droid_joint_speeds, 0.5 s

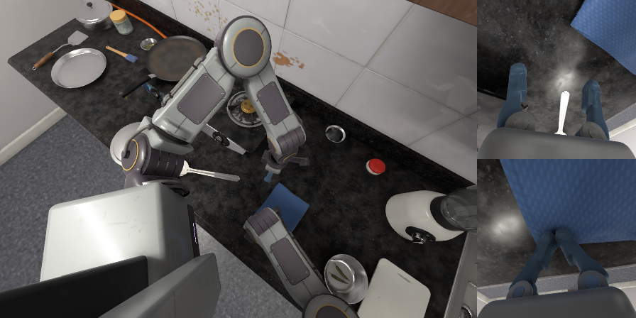R joints 87 -17 60 94 61 5 -19, 230 49 17, 0 0 -100, 64 -76 0, 0. L joints 125 30 27 118 40 -9 -50, 337 230 107, 0 0 -100, -58 -81 0, 71. Torso joints 569. Base. Camera 173 54 737, 8 35 -93, 97 -23 0

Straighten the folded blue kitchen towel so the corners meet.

[0.05, 0.03, 0.13, 0.12, 0.12, 0.00, 0.08, 0.79, -0.01, 0.00, 0.00, -0.01, 0.00, 0.00, 0.00, 0.01, 0.003, 0.000, 0.000, 0.000]
